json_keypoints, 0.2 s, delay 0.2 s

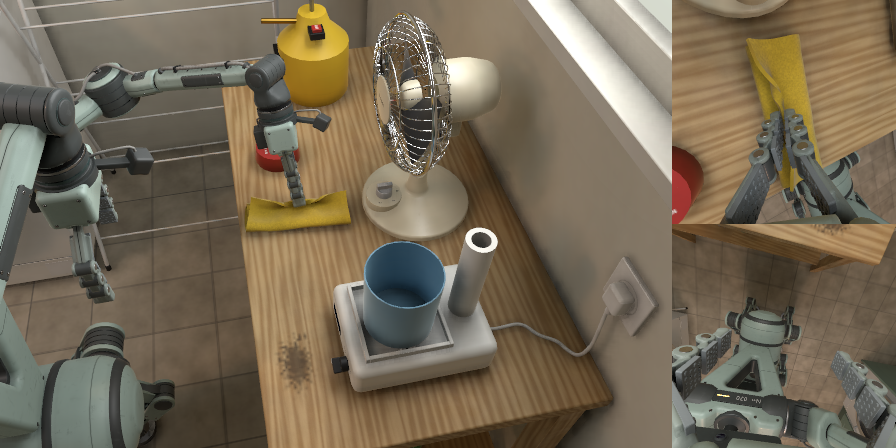R 400 -77 1064, 0 0 -100, 0 -100 0, 116. L 679 181 843, 12 -33 -93, -10 -94 32, 3. Camera 600 -577 1678, 13 62 -77, 98 -20 0
{"right": {"points": [399.8, -76.7, 1184.2, 399.9, -8.5, 1064.3, 399.9, -144.5, 1064.1]}, "left": {"points": [664.7, 221.5, 955.3, 678.0, 170.6, 846.8, 680.4, 192.3, 839.3]}}

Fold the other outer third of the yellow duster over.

{"right": {"points": [399.8, -76.9, 1184.3, 399.8, -8.6, 1064.4, 399.9, -144.6, 1064.1]}, "left": {"points": [663.2, 213.0, 958.8, 677.6, 170.0, 846.5, 681.0, 202.4, 839.5]}}
